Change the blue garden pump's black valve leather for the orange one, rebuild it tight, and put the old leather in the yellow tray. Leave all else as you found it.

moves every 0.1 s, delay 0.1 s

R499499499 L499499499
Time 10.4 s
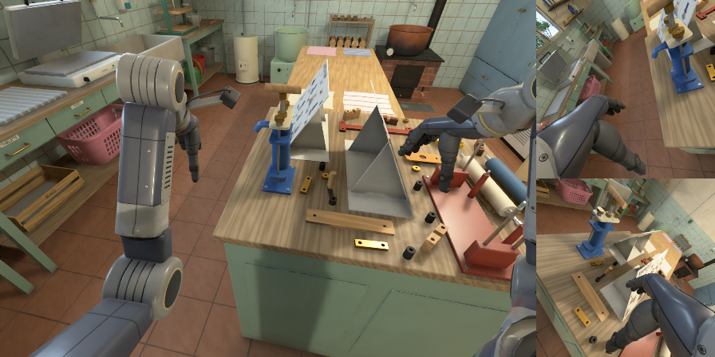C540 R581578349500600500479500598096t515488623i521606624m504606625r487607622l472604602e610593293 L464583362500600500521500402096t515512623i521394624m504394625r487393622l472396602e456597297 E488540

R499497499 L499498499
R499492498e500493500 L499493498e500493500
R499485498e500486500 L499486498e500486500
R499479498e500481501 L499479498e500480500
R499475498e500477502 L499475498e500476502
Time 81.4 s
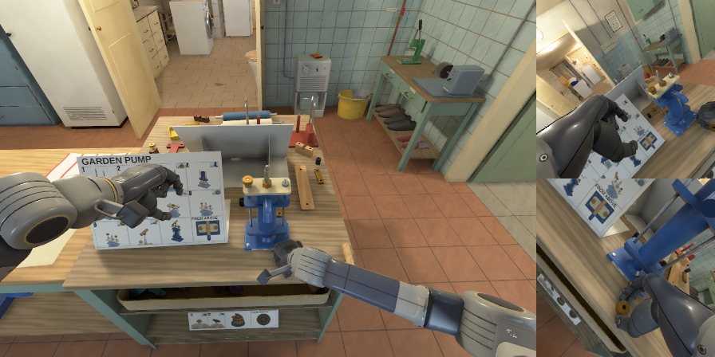C542 R516677340500600500468500595026t515527624i524568625m506567625r490543556l478542551e596614282 L455598335518595526477529407024t515481624i515426625m507457575r490460566l478461559e383589253 E500543

Ri500506500m500507500l500499503
Rm500505500r500498507l501498506
Rt500497500r500500504l500500503
R501498499r500500503l500500503
R500489499r500500502l500500502
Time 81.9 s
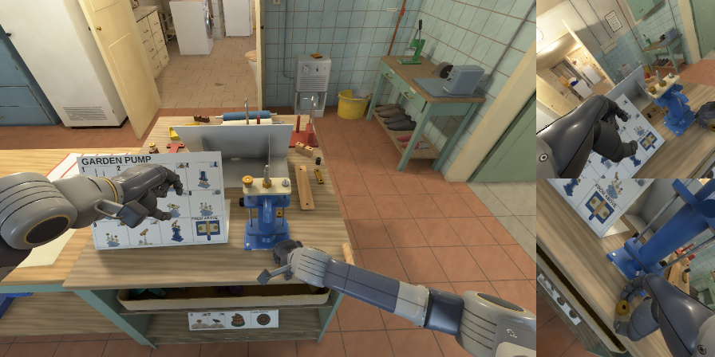C542 R516677340500600500468500595041t515519624i524575625m506575625r490541562l478540556e596614282 L455598335518595526477529407024t515481624i515426625m507457575r490460566l478461559e383589253 E500543

R501479498i500501500m500501500r500500502
R504473496r500500502
R508469494t500499500m500501500r500500502l500500501e512487502
R513462492e517483501
R518456491t500498500i500501500m500501500r500499501e520481499
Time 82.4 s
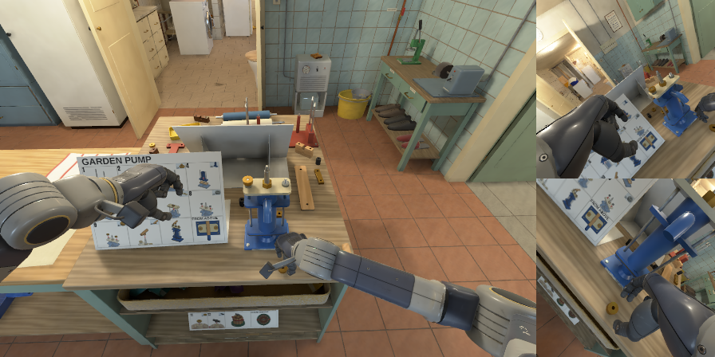C543 R518664339500600500468500595043t515518624i524576625m506576625r490541565l478540559e599611283 L455598335518595526477529407024t515481624i515426625m507457575r490460566l478461559e383589253 E500543

R521451491t500499500m500501500e521479499
R521449494500501500500l501499501e519477501
R517450501500504500500e511477507
R512450509499507500500e503478515
R507451514499510500500e495477523
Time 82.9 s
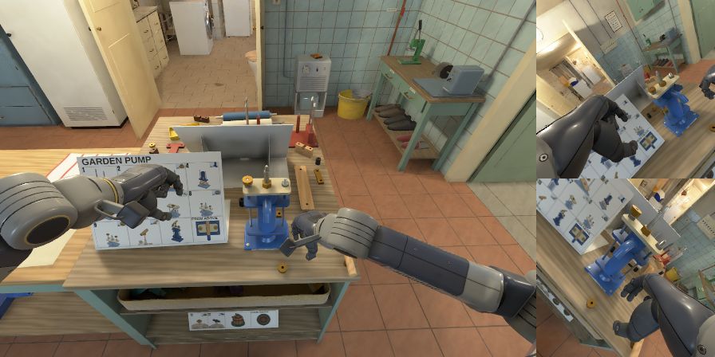C542 R527640337500600501470499595045t515517624i524577625m506577625r490540566l479539560e609600283 L455598335518595526477529407024t515481624i515426625m507457575r490460566l478461559e383589253 E500543

R502452517500512500500e489476528
R499453520500513500500e484474530
R497455524500513500500e480473530
R490467533500509500500e476476529
R484480540500506500500e472481527
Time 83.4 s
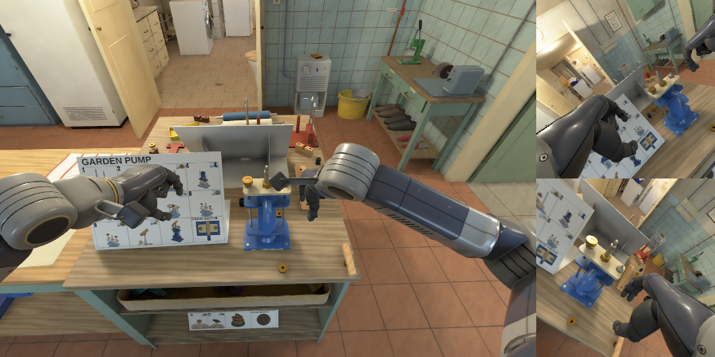C542 R527612349500600500493500600045t515517624i524577625m506577625r490540566l479539560e603586297 L455598335518595526477529407024t515481624i515426625m507457575r490460566l478461559e383589253 E500543

R481491541e472487522
R481498536
R484502527
R488501517
R494500508
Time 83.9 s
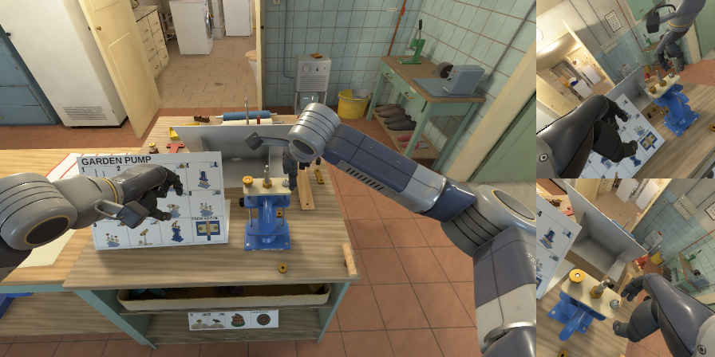C543 R518609368500600499497501600045t515517624i524577625m506577625r490540566l479539560e589579308 L455598335518595526477529407024t515481624i515426625m507457575r490460566l478461559e383589253 E500543

hold
hold
hold
hold
hold
R501501499
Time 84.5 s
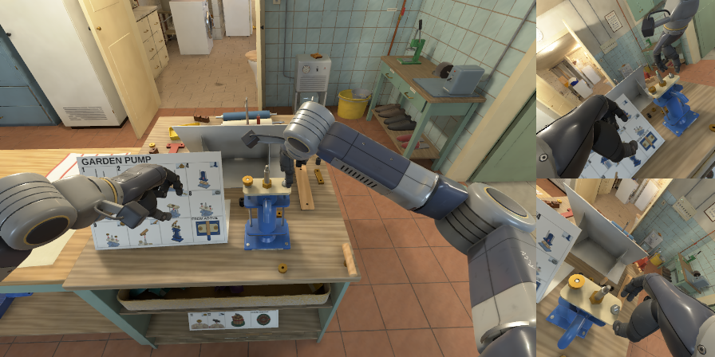C543 R517609369500600500497500600045t515517624i524577625m506577625r490540566l479539560e587579309 L455598335518595526477529407024t515481624i515426625m507457575r490460566l478461559e383589253 E500543

hold
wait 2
Rt500499500i499502500
Rt500493501i498509501m499491497
Rt500483501i495519501m499475480
Rt500476500i493524499m500468460
